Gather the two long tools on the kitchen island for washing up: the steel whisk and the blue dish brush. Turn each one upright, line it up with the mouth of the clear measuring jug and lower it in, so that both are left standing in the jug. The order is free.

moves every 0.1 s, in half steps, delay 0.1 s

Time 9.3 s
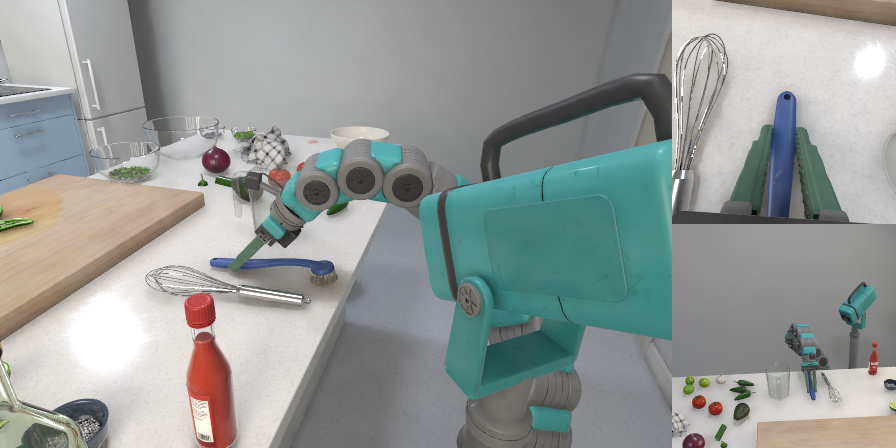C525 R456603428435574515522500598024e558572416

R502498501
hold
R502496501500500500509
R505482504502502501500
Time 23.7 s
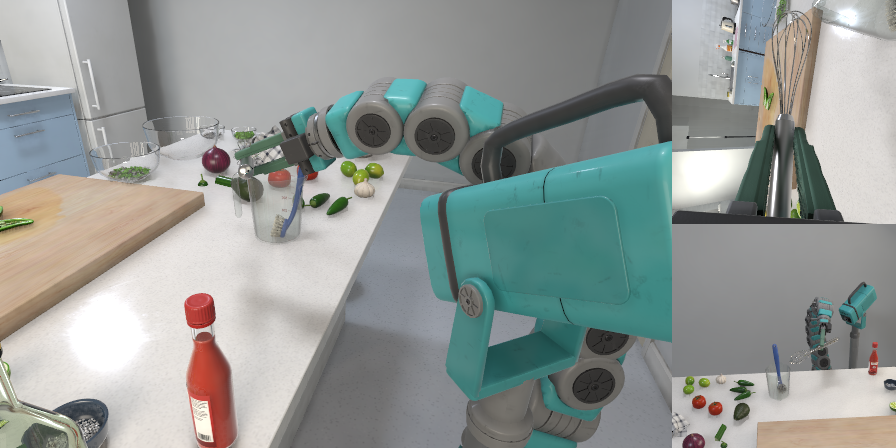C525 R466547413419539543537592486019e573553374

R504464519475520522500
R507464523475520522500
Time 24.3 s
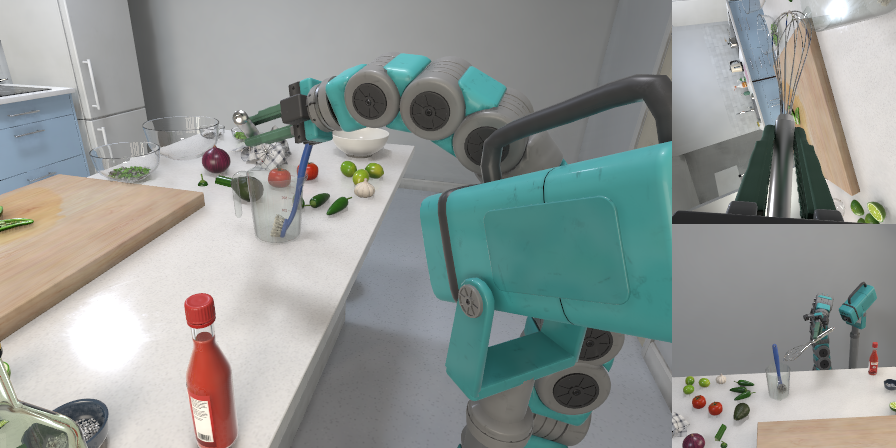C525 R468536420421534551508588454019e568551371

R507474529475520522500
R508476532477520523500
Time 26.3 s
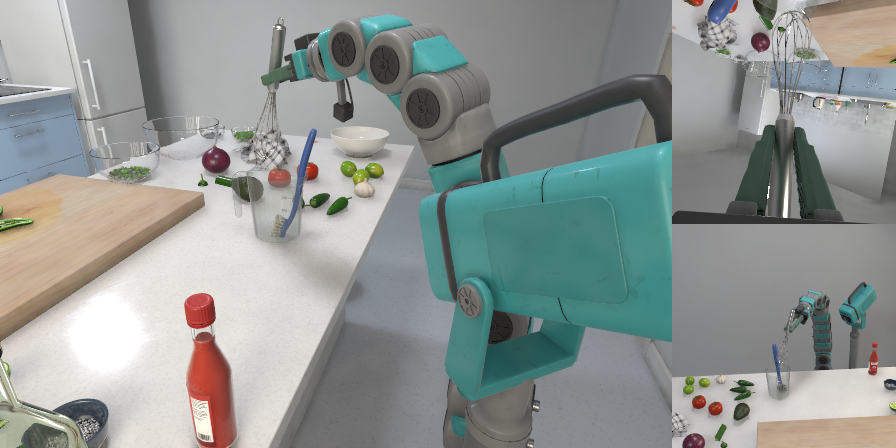C525 R472522452437527572427508433019e548549378

hold
hold
R497516503497500497500
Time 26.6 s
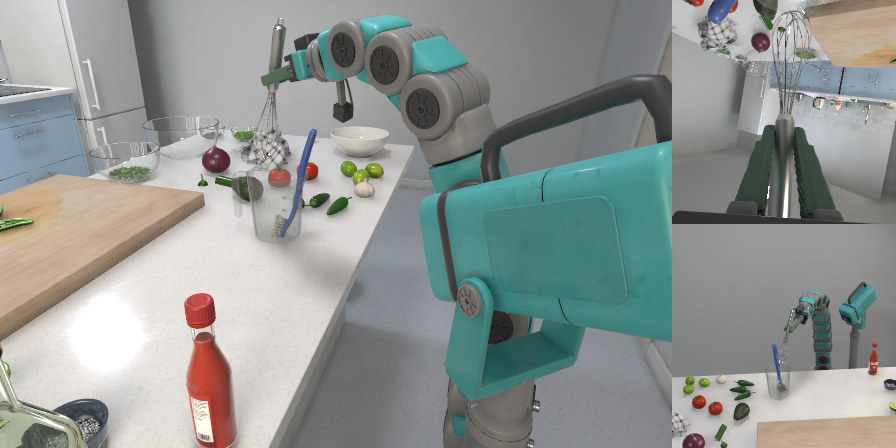C525 R473522452437527572427508433019e548549378

R490534507495502491500
R486552511493502486500
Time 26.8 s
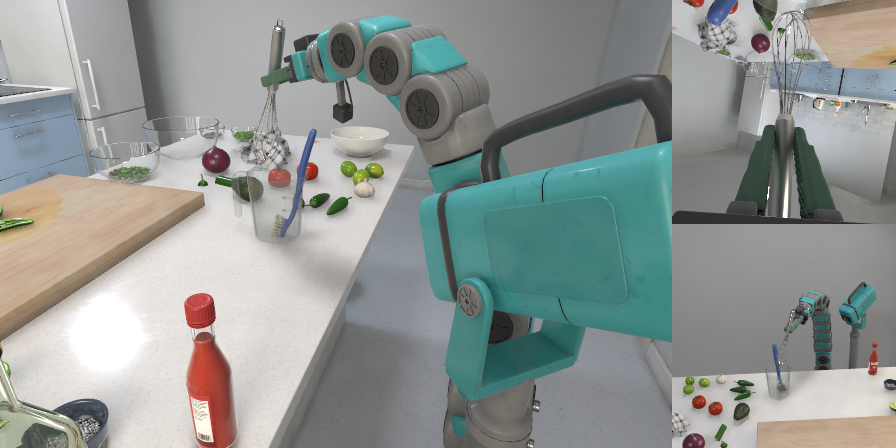C525 R472523452437528572427509433019e548549378

R484564512492502483500
R485568513492502483500
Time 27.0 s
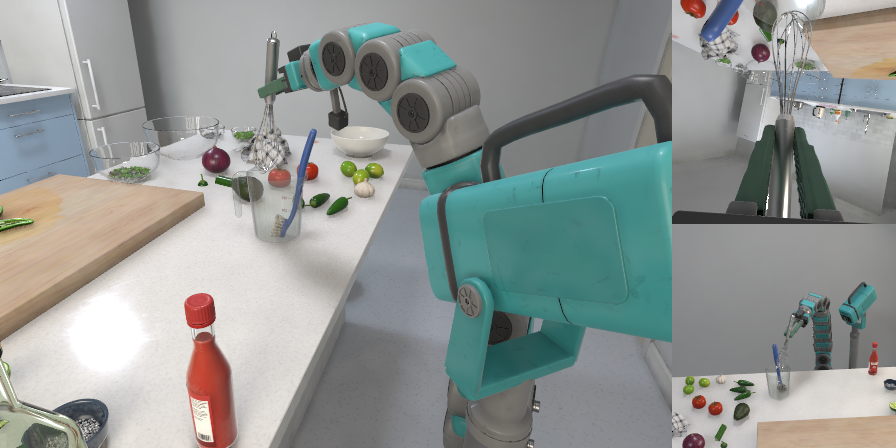C525 R470531454440535572427512433019e546550378

R486570511491502485500
R490566509494502489500e504506506
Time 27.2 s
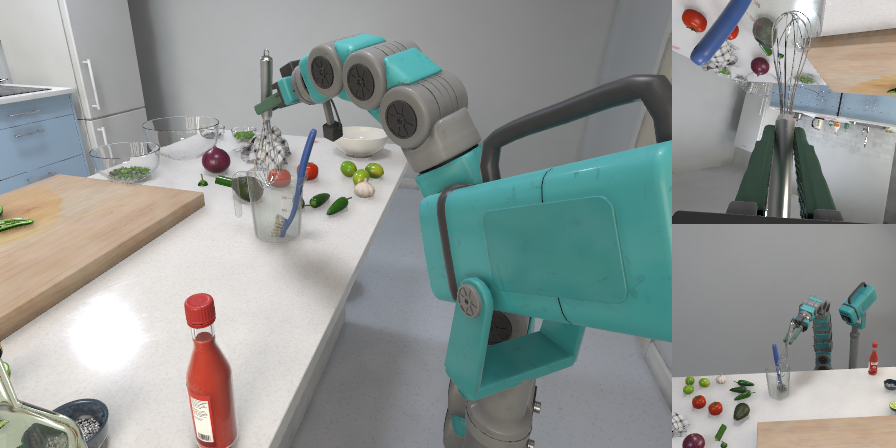C525 R468536455442539572427514433019e545550378

R493558506498500490500e511506500
R493552501499500493500e510508493
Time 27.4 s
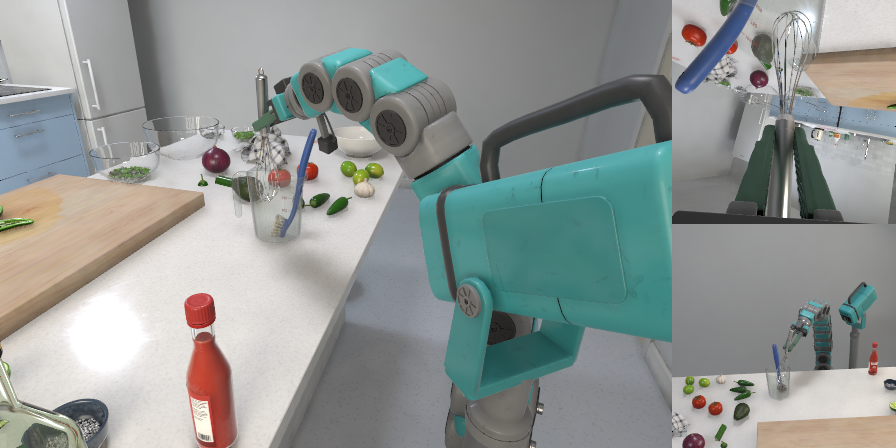C525 R466546456445543571427516433019e546552379

R496544498500500496500
R497540497501500498500
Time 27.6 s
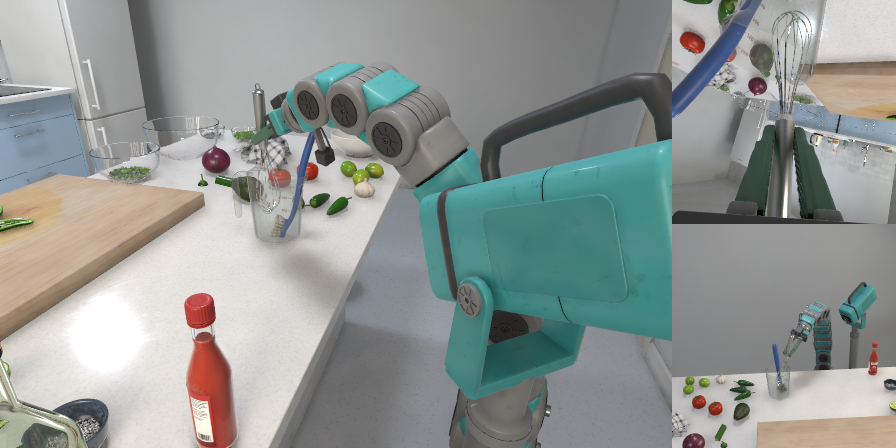C525 R465550456446544571427518434019e547552378

R499536497501500498500
R498532499500500496500
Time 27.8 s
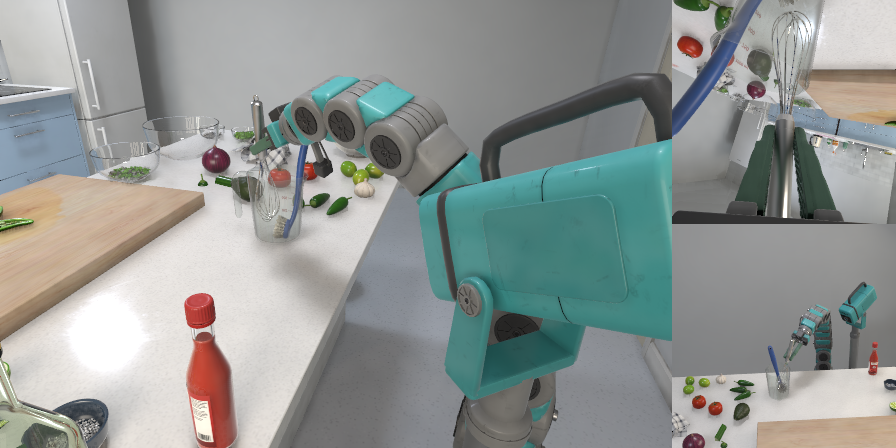C525 R465555456446544572427518434019e548553377

R499522497
R501512498
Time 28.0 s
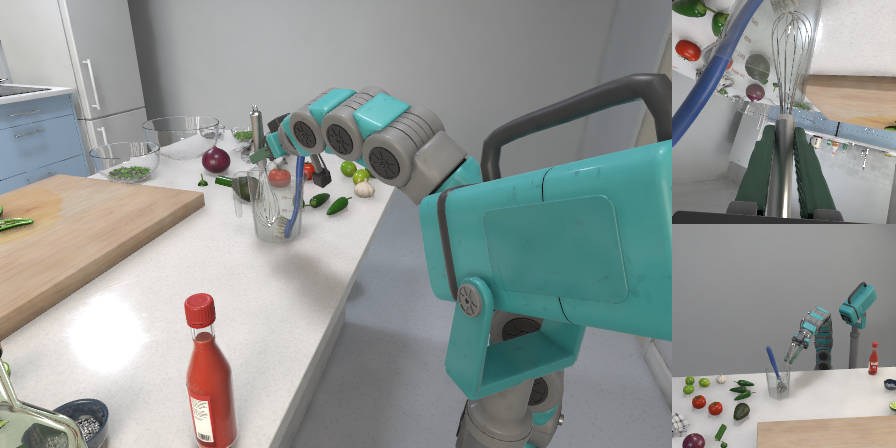C525 R464559456447544572427520434019e549553376

R503504499
hold
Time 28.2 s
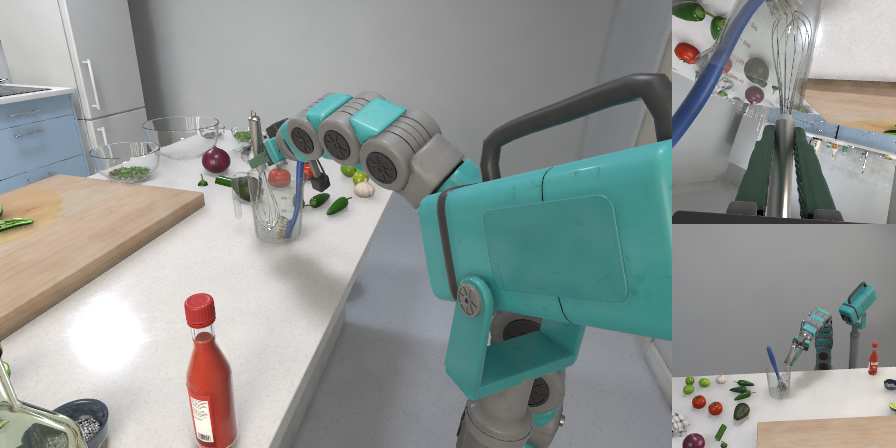C525 R464560456447544572428520434019e549554375

hold
R503498499498500499531
hold
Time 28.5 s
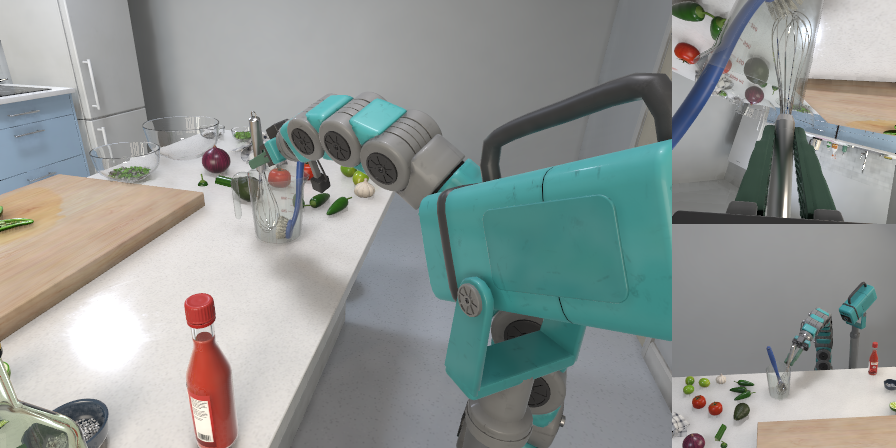C525 R464561456447544572428520434019e549554375

hold
hold
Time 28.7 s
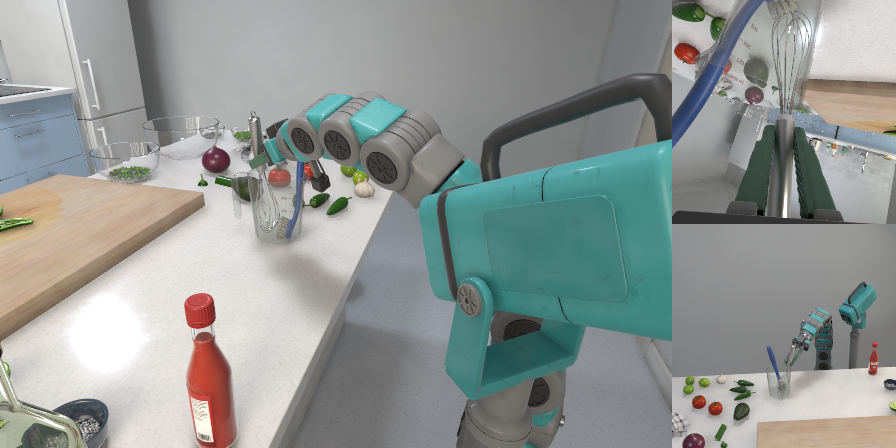C525 R464561456447545572428520434025e549554375

hold
hold
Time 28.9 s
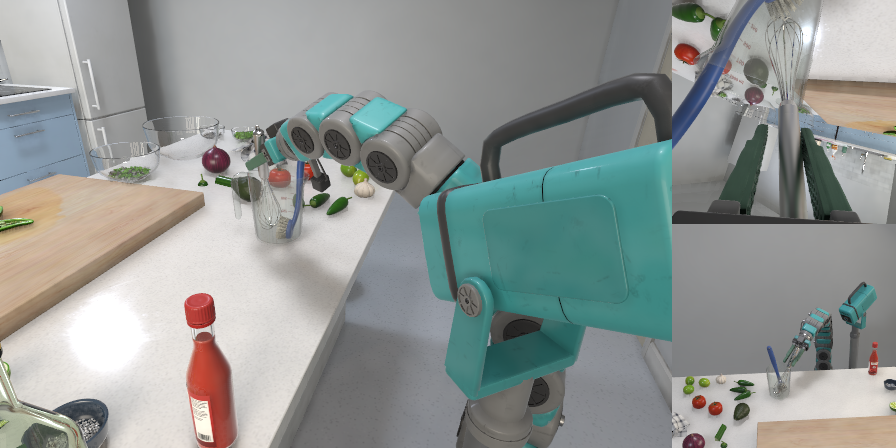C525 R464560455447545572428520434043e549554375

hold
hold
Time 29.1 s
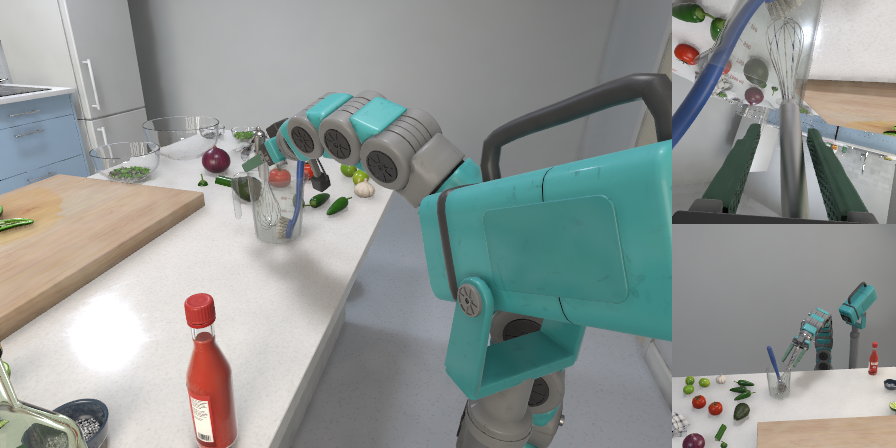C525 R464560455447545572428520434050e549554375

R504498500502500501500
R512494488505498504500
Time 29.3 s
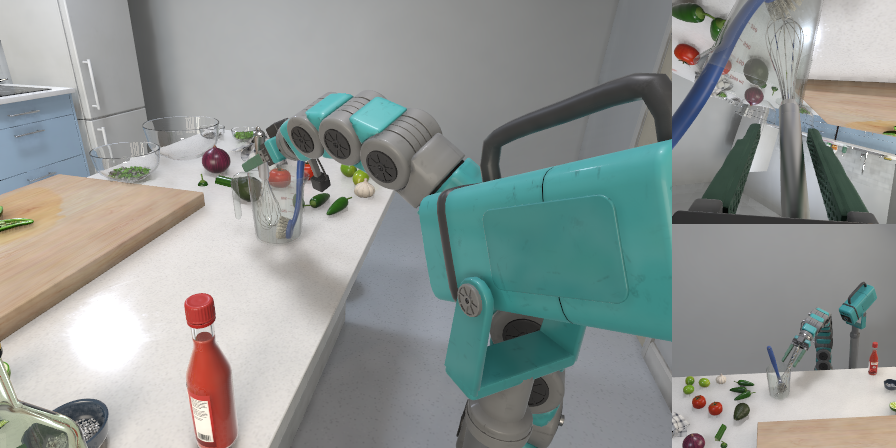C525 R464560455447545572428520434050e549554375

R526486472508498508500
R546474450512496512500
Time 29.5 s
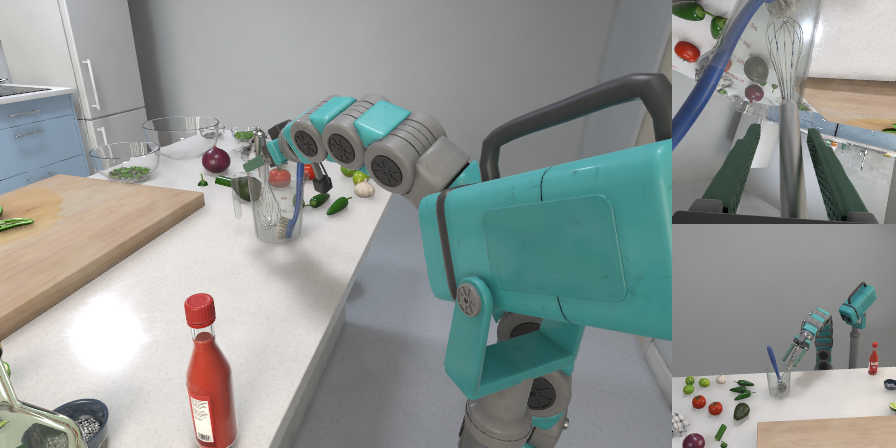C525 R466560454445542573428520434050e550554374

R561468437517494516530
R576462433520494520500
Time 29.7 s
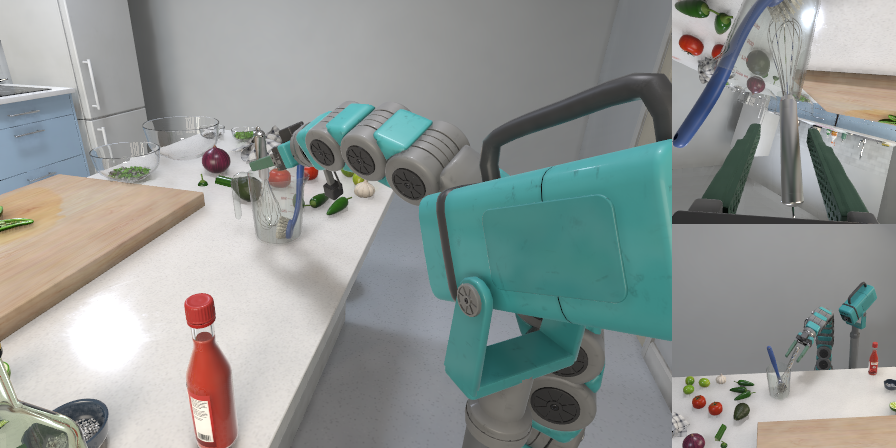C525 R471557447442535574428520434050e557555368

R575466439519494517500
R558476458514496513500
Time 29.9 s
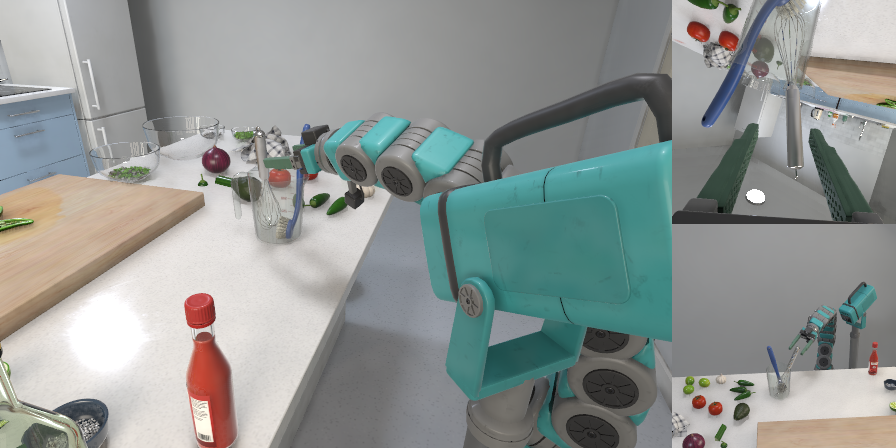C525 R481552438438521575427520434063e573559355

R539484476509496509500
R521492492
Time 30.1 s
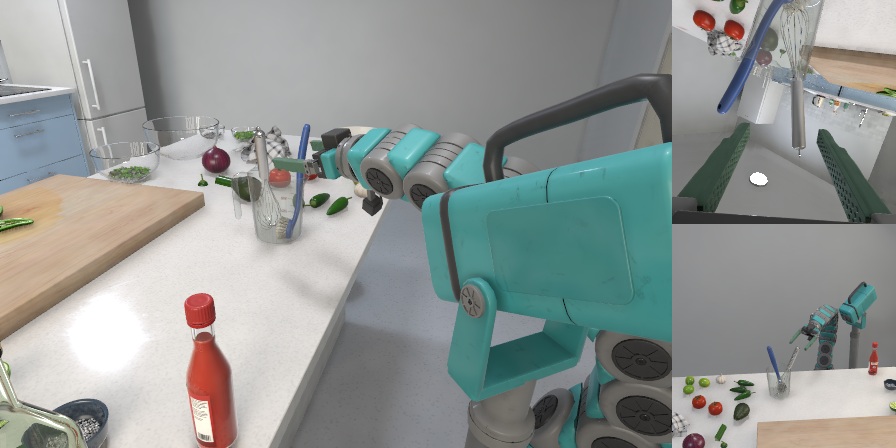C525 R485550436437517576427520434077e576560352

R506498501
hold
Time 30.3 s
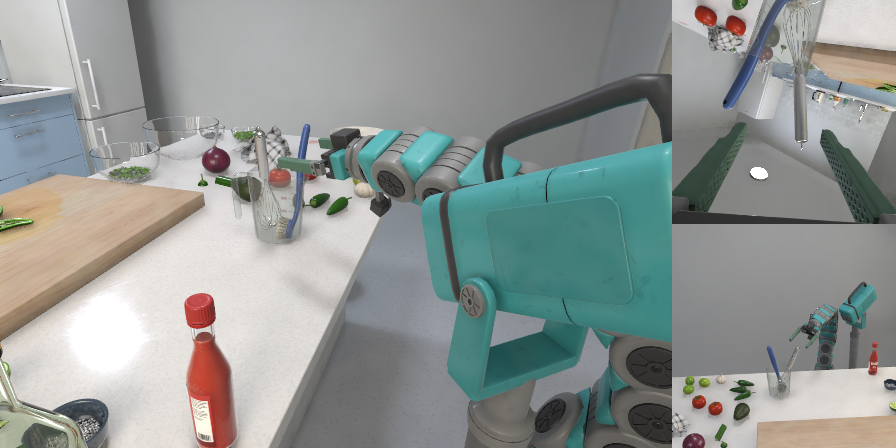C525 R487550435436516575428520434080e579561351

hold
hold
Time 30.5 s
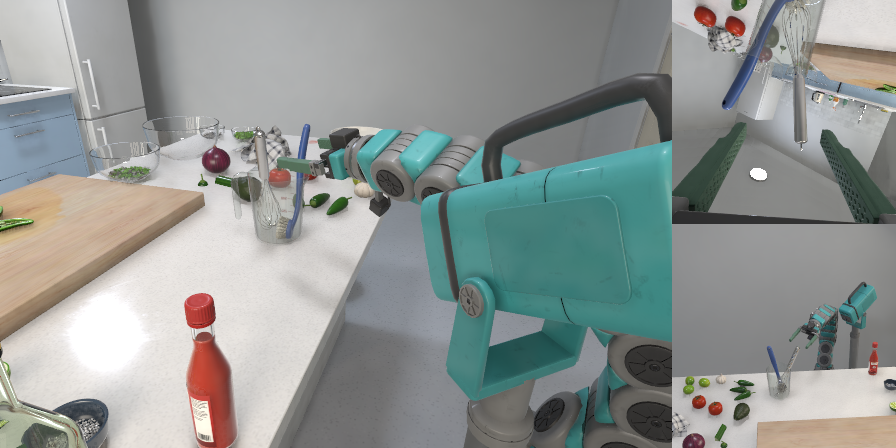C525 R487550435436516575428520434080e579561351

hold
hold
R500500504
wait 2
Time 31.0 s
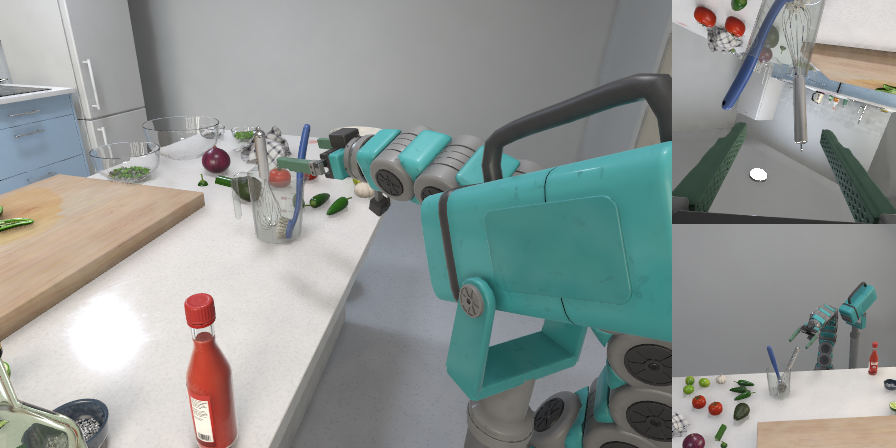C525 R486550435436516575428520434080e579561351

hold
hold
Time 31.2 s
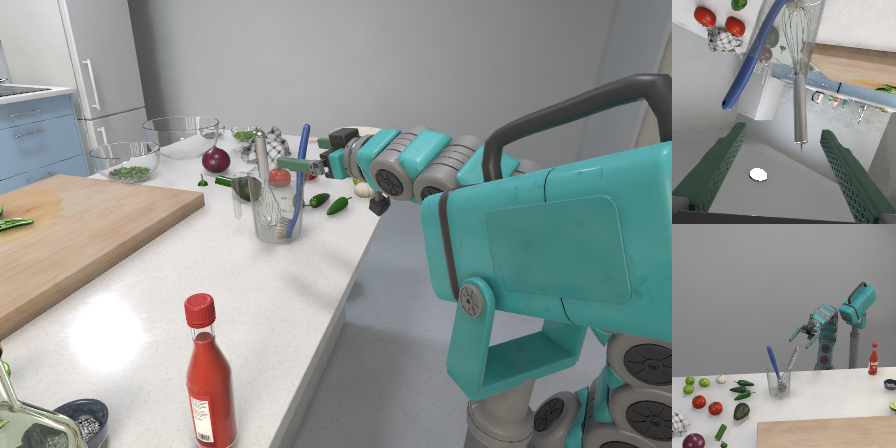C525 R486550435436516575428520434080e579561352

hold
hold
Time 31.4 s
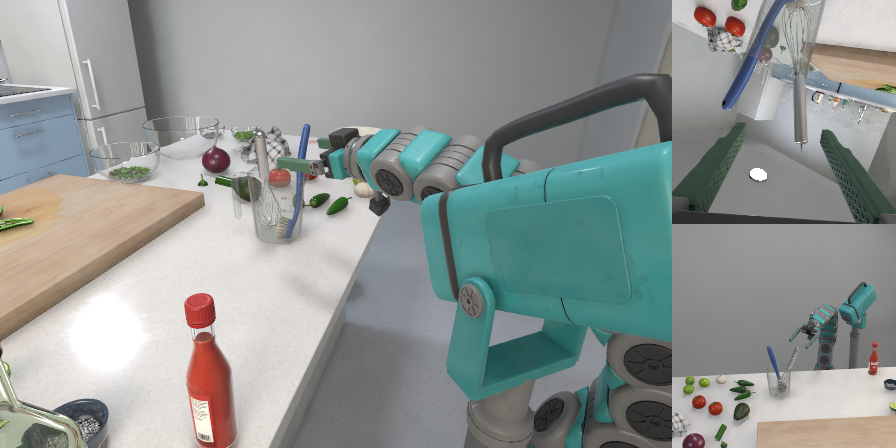C525 R486550435436516575428520434080e579561352

hold
hold
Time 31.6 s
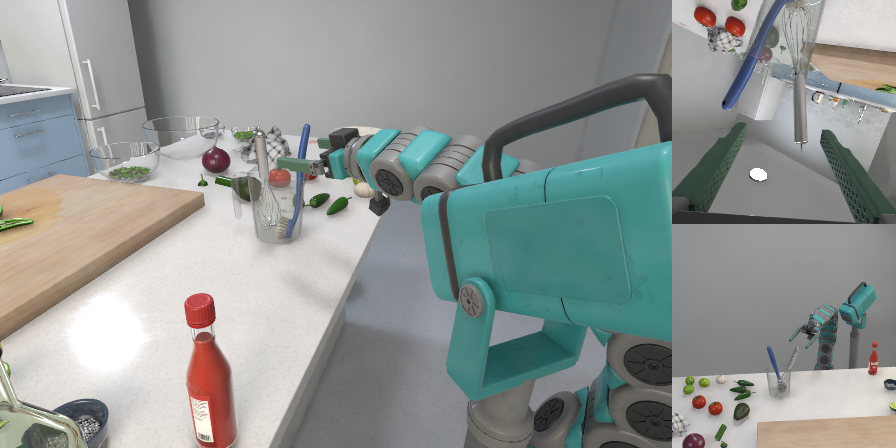C525 R486550435436516575428520434080e579561352

done
